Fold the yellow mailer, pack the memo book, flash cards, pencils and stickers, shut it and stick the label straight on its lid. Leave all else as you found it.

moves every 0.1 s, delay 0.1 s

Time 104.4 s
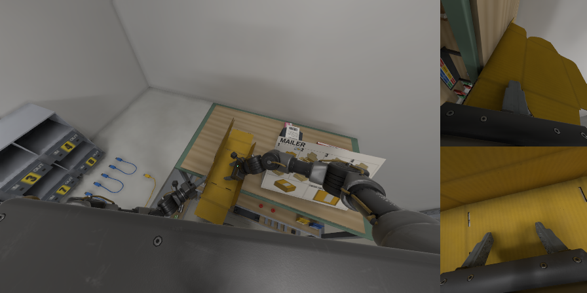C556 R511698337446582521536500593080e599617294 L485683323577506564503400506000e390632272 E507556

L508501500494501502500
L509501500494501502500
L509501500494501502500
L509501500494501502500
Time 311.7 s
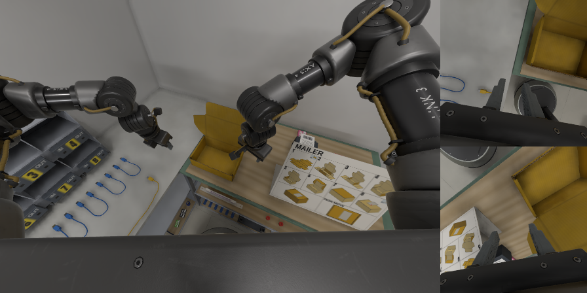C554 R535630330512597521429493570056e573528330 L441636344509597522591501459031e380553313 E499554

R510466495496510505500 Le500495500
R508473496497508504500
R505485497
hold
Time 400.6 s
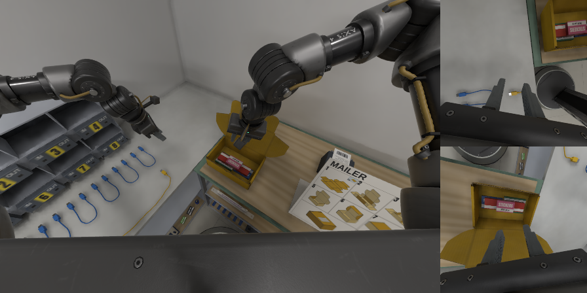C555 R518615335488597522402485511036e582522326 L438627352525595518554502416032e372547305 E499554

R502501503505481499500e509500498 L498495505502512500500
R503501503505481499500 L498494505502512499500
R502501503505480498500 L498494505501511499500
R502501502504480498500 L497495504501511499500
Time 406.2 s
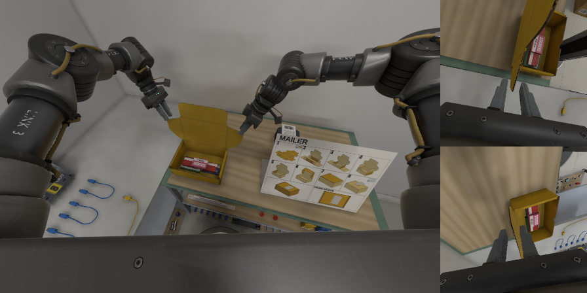C554 R523627358461592497476487404024e600542327 L440628379533592479476487404023e419545329 E499554

hold
hold
hold
hold
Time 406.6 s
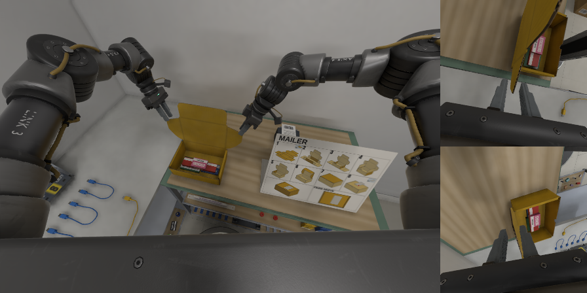C555 R523628358460592497476487404024e599542326 L440628379533592479476487404023e418545329 E499554

R499500500
L500500500
hold
R500499499
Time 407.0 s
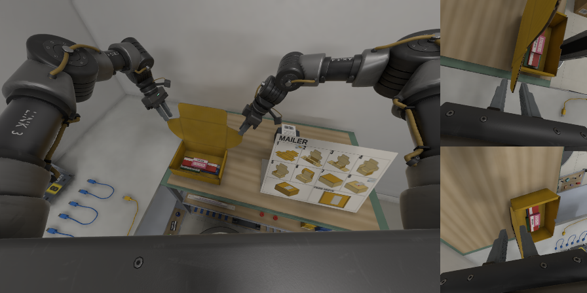C555 R523628358460592497476487404024e599542326 L440628379533592479476487404023e418545328 E499554

hold
hold
R498505500500500499503 L502505499500501500503
R496511500500500499495 L504510497500501500495
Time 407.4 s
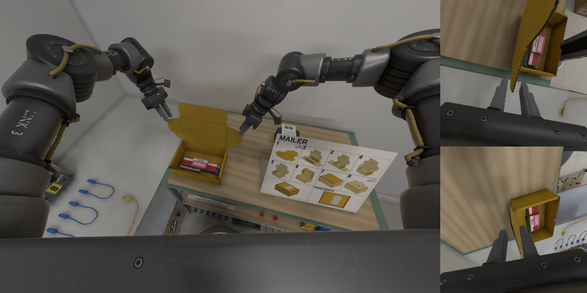C555 R523628358460592497476487404024e599542327 L440628379533592479476487404023e418546329 E499554

R494514499 L505513495
R494514500500500500489 L505513495501500500489
R494514500501500500500 L505513495
R495513500 L504512495
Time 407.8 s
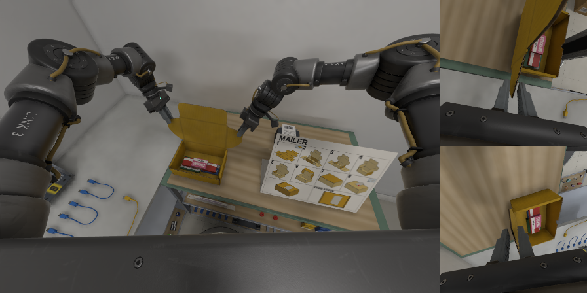C555 R521633358461592497476487404016e596545328 L442633377533592479475487404015e415548328 E499554

R497508499 L503508497
hold
hold
R500499500500501500491 L500499499500500500492
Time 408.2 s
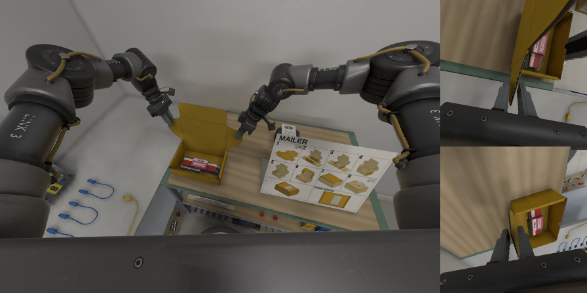C555 R519636358461592498476488404016e596547328 L443636376533592479475487404015e415549328 E499554

hold
hold
R500500500
hold
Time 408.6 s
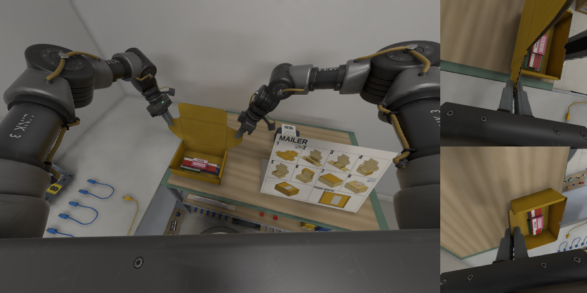C555 R519636358461592498475488404004e596547328 L443635376533592479475487404005e414549328 E499554

hold
hold
L500500500
R501501500
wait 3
R499499497500505499500e500496500 L500501499500494500500
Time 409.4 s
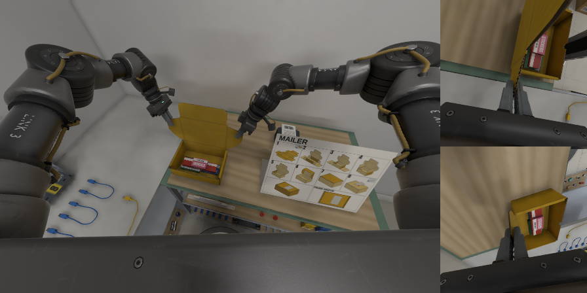C555 R520636358461592498475488404004e596547328 L443636376533592479475487404005e415549328 E499554

R498499494500511498500 L500501498500488501500
R497499492500514498500 L499500496501484501500
R496499492500515498500 L499500494501484501500
R496499493500515498500 L499499494501484501500
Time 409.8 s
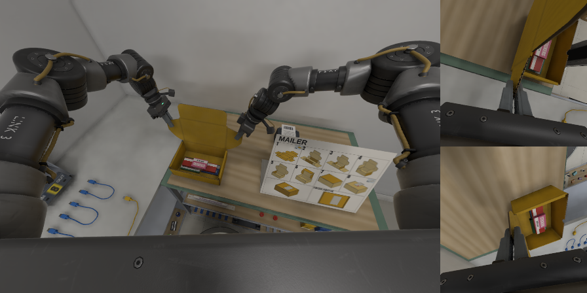C555 R519636356463593503462488408004e596547328 L443637375535593485490488401005e405550325 E499554

R496499494499516499500 L499499494500485502497
R496499495499515499500 L500499494500485502500
R496498496499515498500 L501498494501485502500
R496499495500515498500 L501499494501484501505
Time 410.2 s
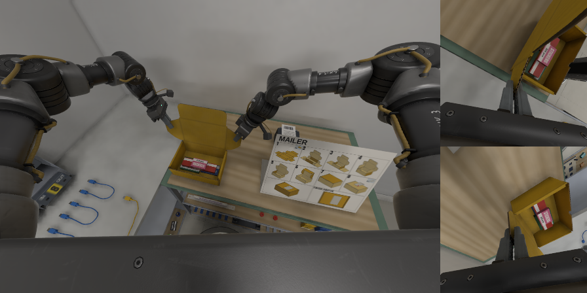C555 R518636354467594510444489418005e595547329 L442636373534594493511488401002e395551322 E499554

R495498495500516498500 L501499494500484501500
R494499495500516498500 L502499494500484502500
R495499496500516498500 L503499493500485502500
R495499496499515498500 L503499493500485502500
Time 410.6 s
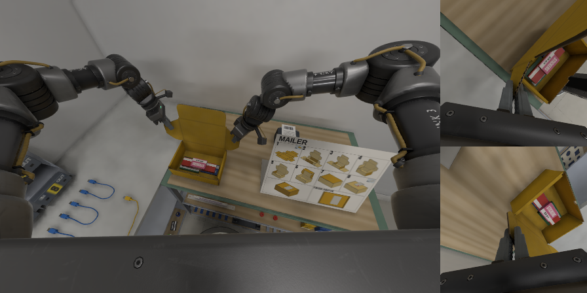C555 R516636352472595516428490432005e591547330 L443636371533595501532490406006e389553318 E499554

R495499496499514498500 L503499494500486501500
R496499498500510499500 L502499496500490500497
hold
L501500499500499500500
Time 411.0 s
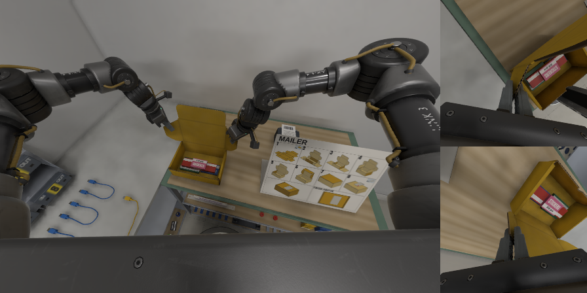C555 R515636351477595519418491444005e588546331 L444636369531595506546491412005e387554317 E499554

L500500500500500500505
hold
L500500500
hold
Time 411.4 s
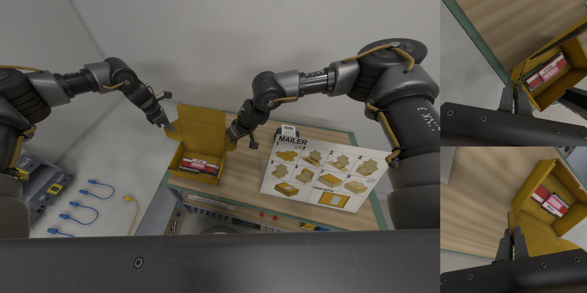C555 R515636351476595520417491444005e588547331 L444636369531595507547491412006e386554317 E499554

L501500500500500500497
hold
hold
L500499499500500500509
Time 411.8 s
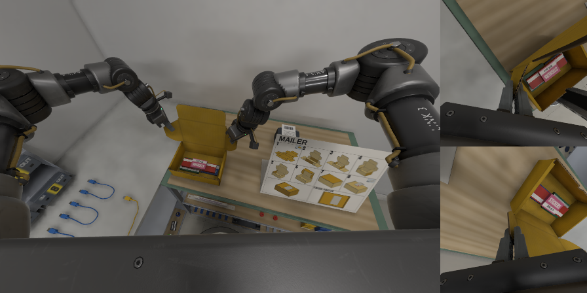C555 R515636351476595520417491444005e588546331 L444636369531595506546491412003e387554317 E499554

hold
R500500499
R498499498500506499500e492495501 L501500498500494500500
R496499497500511498500 L503499496500488501500
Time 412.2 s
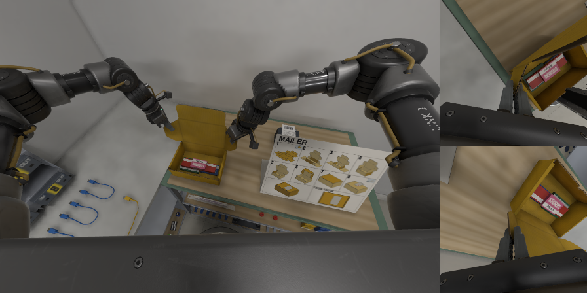C555 R515636351477595520417491444005e588547330 L444636369531595506546491412005e387554317 E499554

R495499497500515498500 L504499494500485502500
R494499497499516498500 L503498494500485502500
R494499497499516498500 L504499494501484502500
R494499498499516498500 L505499495501484502500e499497500
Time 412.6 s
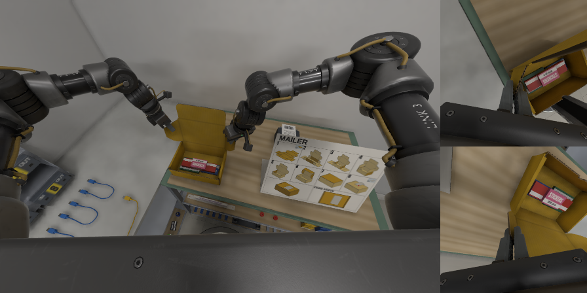C555 R513635350483596523408493462005e580544332 L445635367526596512563492423005e385554316 E499554

R493498498500516498500 L506499496501484502500
R493498499500516498500 L506498496500485502500
R493498499500516498500 L506499495500485502500
R493499499500516498500 L506500495500484502500
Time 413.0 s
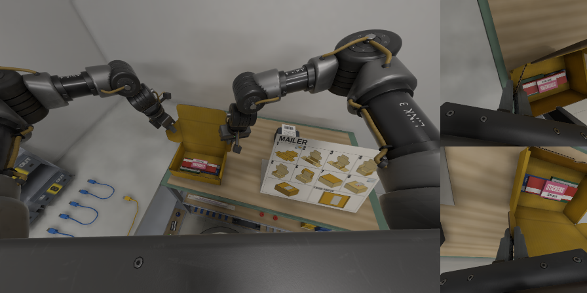C555 R511635349491596525402495482004e571544333 L447635365520596518578495438005e386554317 E499554

R501500500500497500500 L499500501500503500500
hold
hold
R501500499
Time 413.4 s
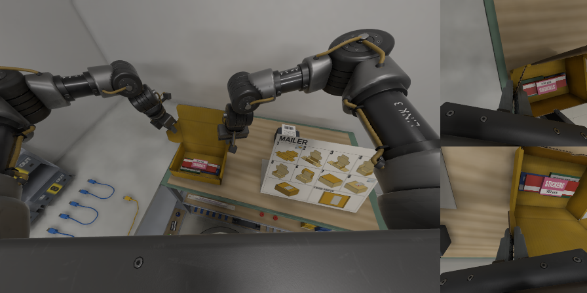C555 R511635349491596525402496483004e572544333 L447635365520596518579495438005e386554317 E499554

hold
hold
hold
hold
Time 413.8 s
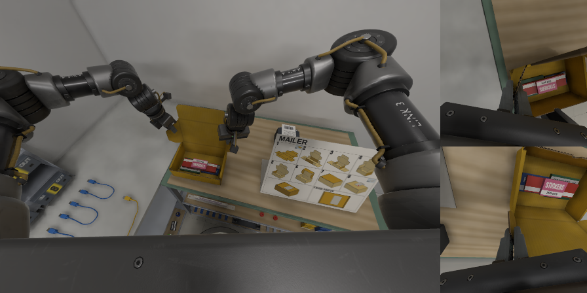C555 R511635349491596525402495482004e573544333 L447635365520596518578495438005e386554317 E499554

R498500499500506500500 L501499498500494500500
R495500499500511499500 L502499497500488501500
R493500499500515499500 L503499497500485501500
R493500499500515499500e477492499 L504499498501485501500
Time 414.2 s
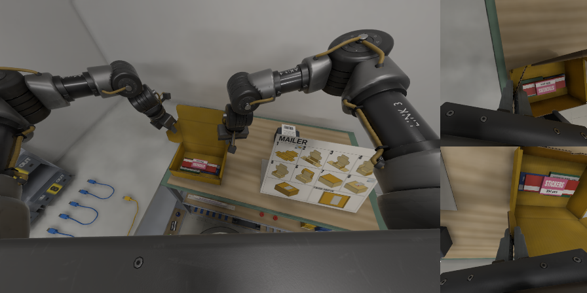C555 R509635349494597525400496491004e568544333 L447635365518596520584496446005e387554317 E499554

R493500499500515499500e476487498 L504499498501485501500
R494499499500515499500 L505499498500485502500
R494499500500515499500 L505499498500485501500
R494500500500515499500e478494498 L505500497500484501500
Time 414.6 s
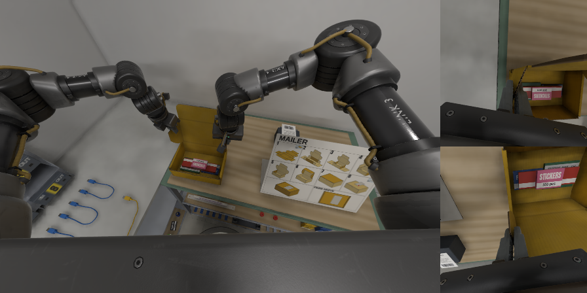C555 R507634349501597526401497512004e560540332 L449635364512596523593497464005e390554319 E499554

R494500500499515499500e476489496 L505500498500484501500e513492506
R493499500500515499500 L504499498500485502500e517486508
R493499500500515499500 L504499499500485502500
R493499501500515499500e479496496 L505499499500485502500e516489507
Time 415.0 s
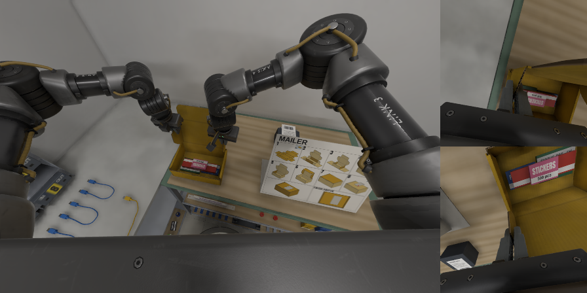C555 R505634349507597525405499532004e552538331 L450634363505597525599499484005e395550321 E499554

R494500503500515499500e477492495 L505500500500485501500e518488507
R494500503500514499500 L504500500501486501500
R496499501500509499500 L503500500501490501500
hold
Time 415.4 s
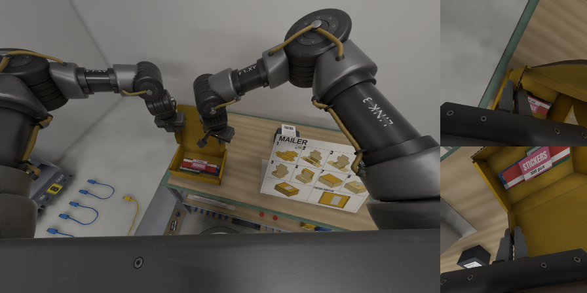C555 R503635349513597523413500550004e544537329 L452635363499596526600500503005e401548324 E499554

R500499500 L501500500
hold
hold
R500500500500500500520 L500500499500500500519
hold
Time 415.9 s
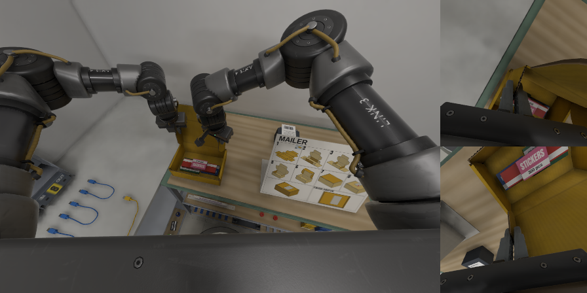C555 R502635349514596522414501551004e544537329 L452635363498596527600501505005e401548324 E499554

hold
L500500500
hold
hold
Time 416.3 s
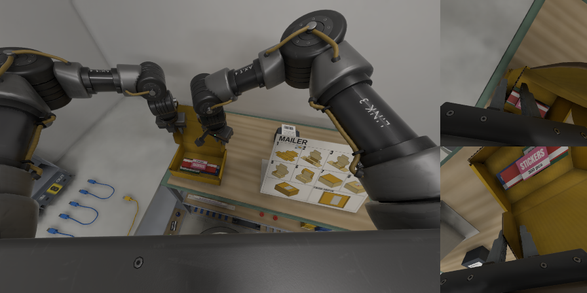C555 R502635349514596522414501551024e544537329 L452635363498596527600501505024e401548324 E499554

R500499500
R499493498 L500494498e501489499
R497486497 L500486496e502479498
R497481495e497480495 L501480495
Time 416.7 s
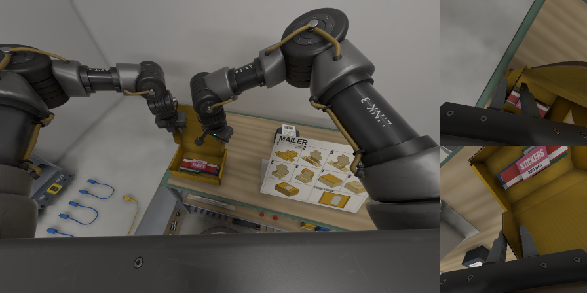C555 R502632349514596522414501551024e544535328 L452632363498596527600501505024e401543323 E499554

R497480494e495473493 L501479494
R497480494 L501480494
R497481495500500501496 L500481494499499500504e500482496
R502485495500500504500 L498483495496495497500
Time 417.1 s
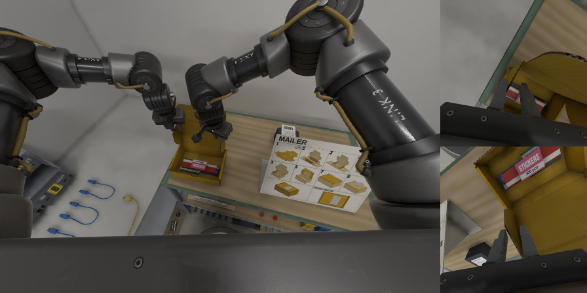C554 R501625347514596523414500551022e543527327 L452626361498596527600500506024e401538323 E499554

R508489496500499508494 L496484496492490494500e494483494
R512492496500499511500 L494485496489486493500
R511493496500498512496 L494485496489486493500
R511494495500498512500 L494485496489485492500e491491493
